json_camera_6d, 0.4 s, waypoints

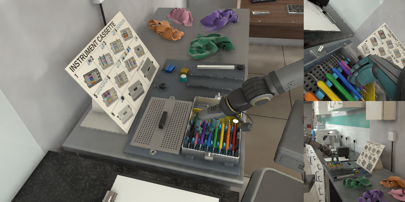R 167 96 769, -1 72 70, -96 -19 18, 7, tips 13 31 104, 18 51 105, 3 50 106. Base. Camera 642, -11 -74 -67
{"arm": {"position": [0.167, 0.096, 0.769], "rotation": [-0.263, 0.670, -0.694, -0.965, -0.191, 0.181], "gripper": 0.007, "thumb": [0.013, 0.031, 0.104], "index": [0.018, 0.051, 0.105], "middle": [0.003, 0.050, 0.106]}, "base": [0.000, 0.000, 0.000]}

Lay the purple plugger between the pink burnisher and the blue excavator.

{"arm": {"position": [0.166, 0.084, 0.759], "rotation": [-0.262, 0.670, -0.694, -0.965, -0.190, 0.181], "gripper": 0.010, "thumb": [0.012, 0.029, 0.104], "index": [0.018, 0.050, 0.105], "middle": [0.003, 0.051, 0.105]}, "base": [0.000, 0.000, 0.000]}
